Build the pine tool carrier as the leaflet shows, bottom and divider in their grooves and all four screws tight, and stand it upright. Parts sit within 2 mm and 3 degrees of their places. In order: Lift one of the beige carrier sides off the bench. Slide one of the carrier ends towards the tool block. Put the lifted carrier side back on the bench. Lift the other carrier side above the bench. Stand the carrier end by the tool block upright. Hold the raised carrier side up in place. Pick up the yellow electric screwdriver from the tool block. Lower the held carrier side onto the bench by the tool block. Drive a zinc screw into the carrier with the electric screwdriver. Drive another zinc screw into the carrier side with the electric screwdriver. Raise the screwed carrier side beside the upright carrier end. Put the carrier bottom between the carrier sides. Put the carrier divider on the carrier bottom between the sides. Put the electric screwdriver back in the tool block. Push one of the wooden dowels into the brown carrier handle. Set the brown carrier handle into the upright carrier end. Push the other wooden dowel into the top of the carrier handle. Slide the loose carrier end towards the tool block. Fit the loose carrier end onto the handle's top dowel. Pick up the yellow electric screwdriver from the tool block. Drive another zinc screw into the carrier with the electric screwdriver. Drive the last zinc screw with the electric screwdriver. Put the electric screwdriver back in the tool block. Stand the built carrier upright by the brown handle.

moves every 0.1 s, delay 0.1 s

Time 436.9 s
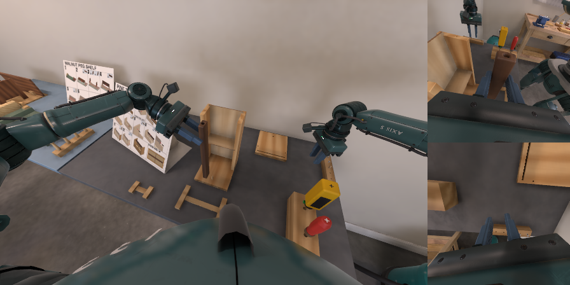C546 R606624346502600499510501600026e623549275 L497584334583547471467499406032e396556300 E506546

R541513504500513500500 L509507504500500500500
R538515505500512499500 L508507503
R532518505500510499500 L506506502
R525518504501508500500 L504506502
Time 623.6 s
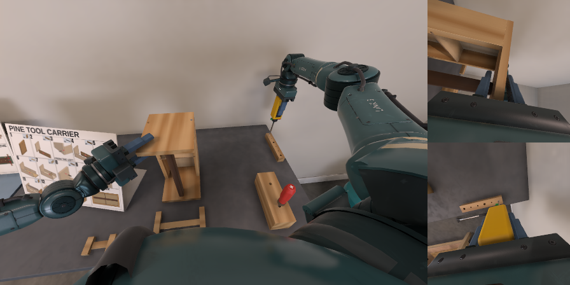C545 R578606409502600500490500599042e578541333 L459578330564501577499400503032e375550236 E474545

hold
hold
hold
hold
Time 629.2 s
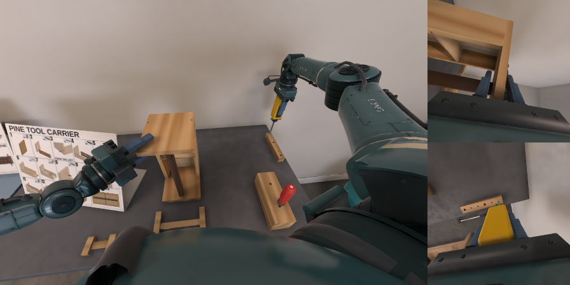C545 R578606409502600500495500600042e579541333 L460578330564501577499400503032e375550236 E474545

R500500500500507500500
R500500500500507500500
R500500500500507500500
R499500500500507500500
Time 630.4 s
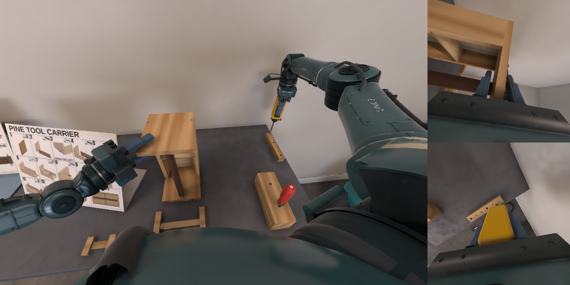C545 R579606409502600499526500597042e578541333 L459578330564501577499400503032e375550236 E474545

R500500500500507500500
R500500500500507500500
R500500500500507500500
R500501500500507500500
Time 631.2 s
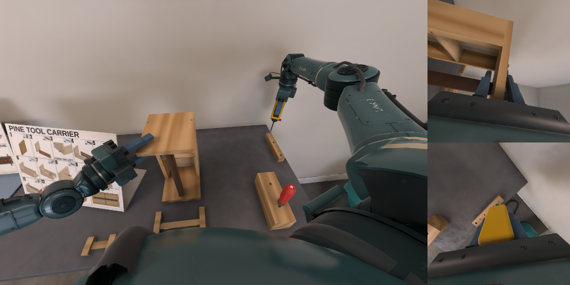C545 R579606409502600499546500589042e578541333 L459578330564501577499400503032e375550236 E474545

R500500500500507500500
R500500500500507500500
R500500500500507500500
R500500500500507500500
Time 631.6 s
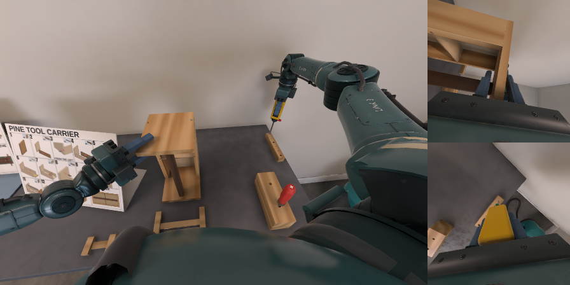C545 R579606409502600499555500584042e578541333 L459578330564501577499400503032e375550236 E474545

R500500500500507500500
R500500500500507500500
R500500500500507500500
R500500500500507500500
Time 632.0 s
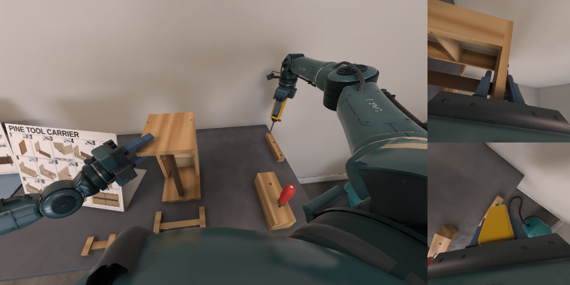C545 R579606409502600498563500577042e578541333 L459578330564501577499400503032e375550236 E474545

R500501500500507500500
R500500500500507500500
R500500500500507500500
R500500500500507500500
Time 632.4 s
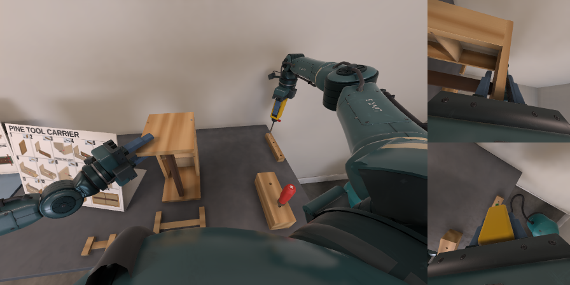C545 R579606409502600498571500570042e577541333 L459578330564501577499400503032e375550236 E474545

R500500500500507500500
R500500500500507500500
R500500500500507500500
R500500500500506500500
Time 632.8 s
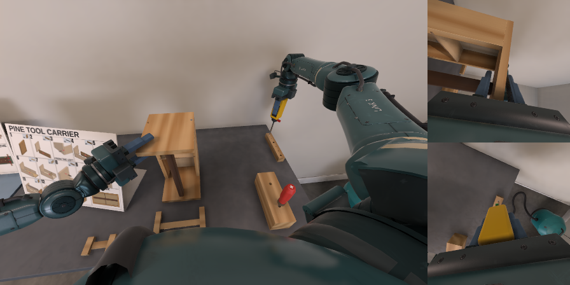C545 R579606409501600498578500562042e577541333 L459578330564501577499400503032e375550236 E474545

R500500500500506500500
R500500500500507500500
R500501500500507500500
R500500500500507500500
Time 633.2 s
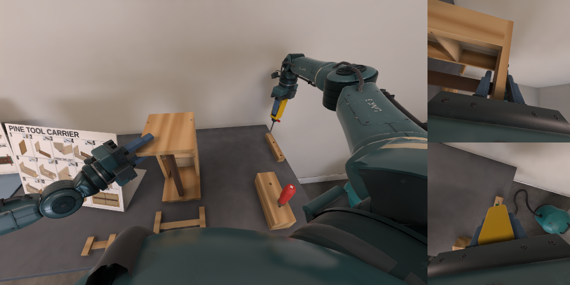C545 R579606409501600498584500554042e577541334 L459578330564501577499400503032e375550236 E474545

R500500500500505500500
R500500500500503500500
hold
hold
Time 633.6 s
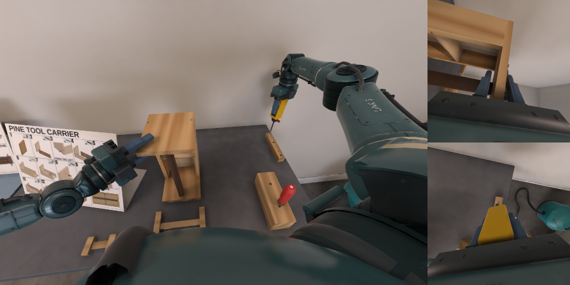C545 R579606409501600498587500550042e577541334 L459578330564501577499400503032e375550236 E474545

hold
R500501500
hold
R500502500
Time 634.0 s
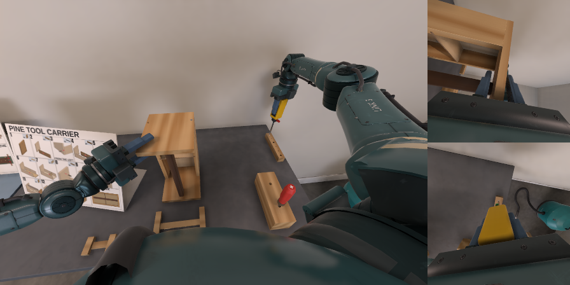C545 R579606409501600498587500550042e577541334 L459578330564501577499400503032e375550236 E474545

hold
hold
hold
hold
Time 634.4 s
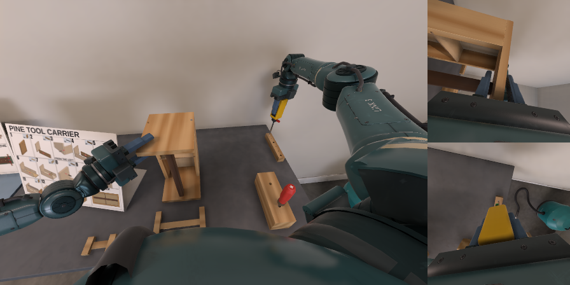C545 R579606409501600498587500550042e577541334 L459578330564501577499400503032e375550236 E474545

hold
hold
hold
hold
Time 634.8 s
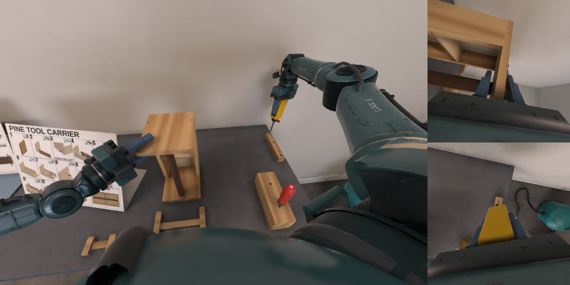C545 R579606409501600498587500550042e577541334 L460578330564501577499400503032e375550236 E474545

hold
hold
hold
hold
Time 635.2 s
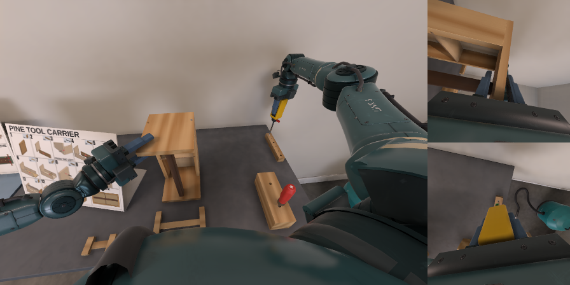C545 R579606409501600498587500550042e577541334 L460578330564501577499400503032e375550236 E474545

hold
hold
hold
R500501500
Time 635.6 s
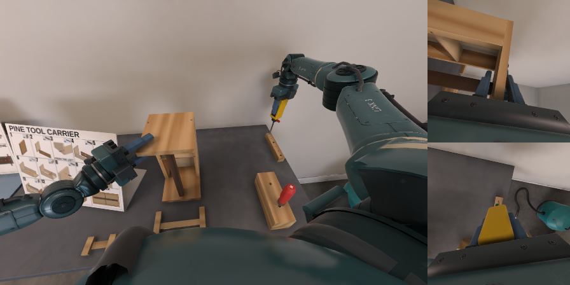C545 R579606409501600498587500550042e577541334 L460578330564501577499400503032e375550236 E474545

R500500500
R500499500
hold
hold
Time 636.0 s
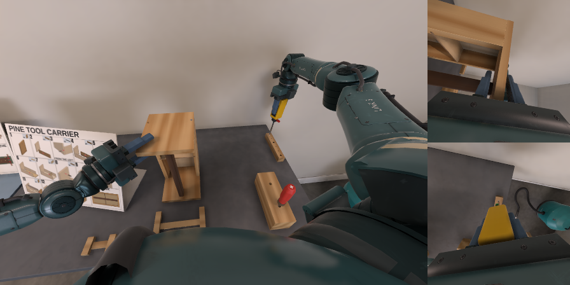C545 R579606409501600498587500550042e577541333 L459578330564502577499400503032e375550236 E474545

hold
hold
hold
hold
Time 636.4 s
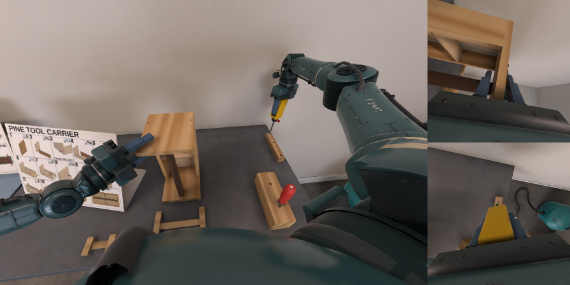C545 R579606409501600498587500550042e577541333 L459578330564502577499400503032e375550236 E474545

hold
hold
hold
hold
hold
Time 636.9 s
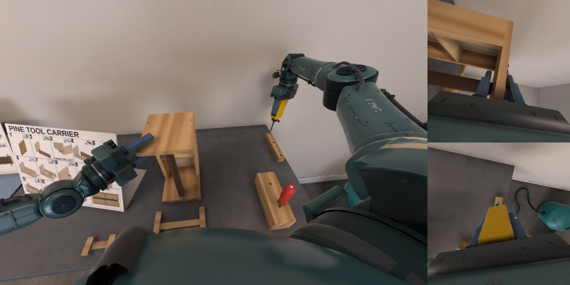C545 R579606409501600498587500550042e577541333 L459578330564502577499400503032e375550236 E474545

hold
hold
hold
R500500499
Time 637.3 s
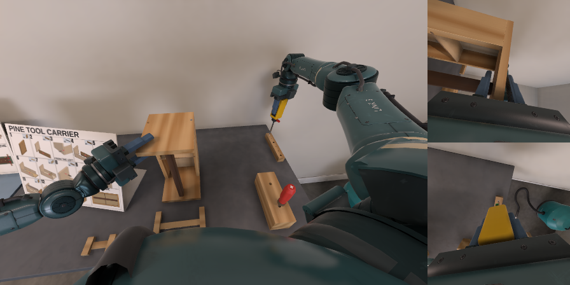C545 R579606409501600498587500550042e577541333 L459578330564502577499400503032e375550236 E474545

hold
hold
hold
R500499500
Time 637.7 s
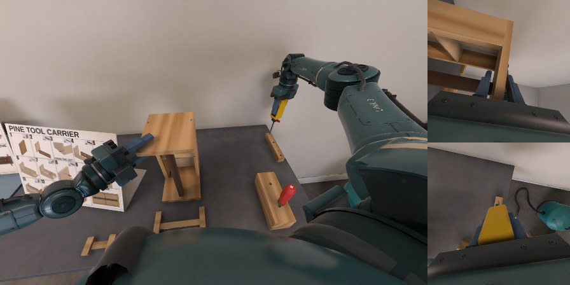C545 R579606408501600498587500550042e578541333 L459578330564501577499400503032e375550236 E474545

hold
hold
hold
hold
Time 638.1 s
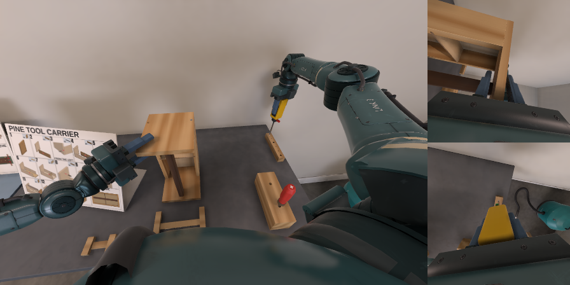C545 R579606408501600498587500550042e578541333 L459578330564502577499400503032e375550236 E474545

hold
hold
hold
hold
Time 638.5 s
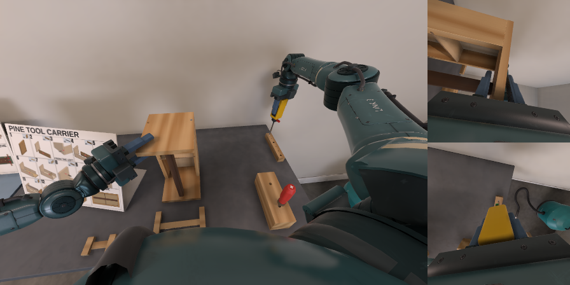C545 R579606408501600498587500550042e578541333 L459578330564502577499400503032e375550236 E474545

R500500500
hold
hold
hold
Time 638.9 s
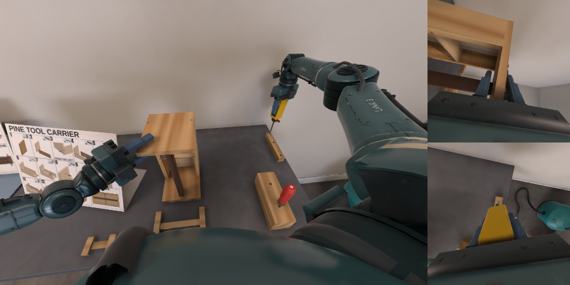C545 R579606409501600498587500550042e578541333 L459578330564501577499400503032e375550236 E474545

R500499500
hold
hold
hold
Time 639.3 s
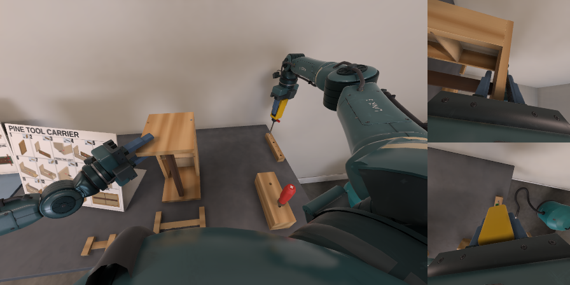C545 R579606409501600498587500550042e578541333 L459578330564502577499400503032e375550236 E474545

R500498500
hold
R500497500
R499496499
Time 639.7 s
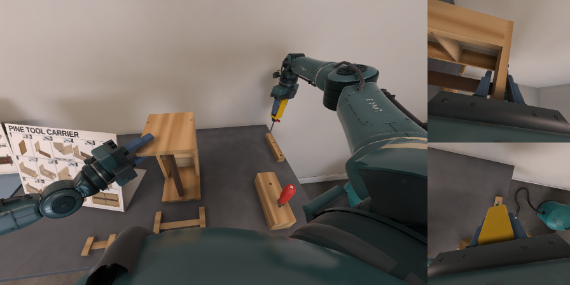C545 R579606409501600498587500550042e577541333 L459578330564502577499400503032e375550236 E474545

R500496499
R500497500
R500497500
R499497500
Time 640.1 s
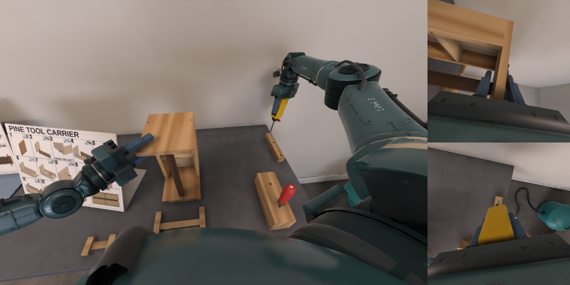C545 R579605408501600498587500550042e578540333 L459578330564502577499400503032e375550236 E474545

R500496500
R500496500
hold
R500497500
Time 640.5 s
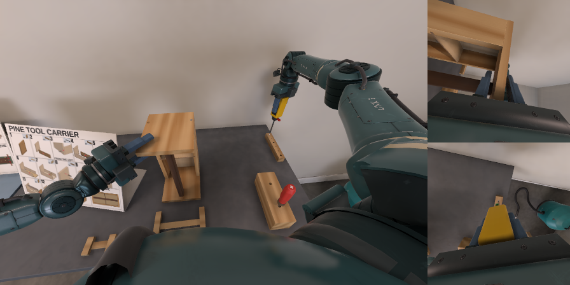C545 R579604408501600498587500550042e578540333 L459578330564502577499400503032e375550236 E474545

R500497500
R500496499
hold
R500497500
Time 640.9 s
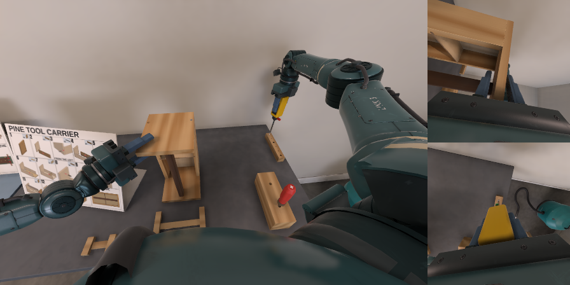C545 R579603408501600498587500550042e579539333 L459578330564502577499400503032e375550236 E474545

R500497500
R499497500
R500497500
R500497500
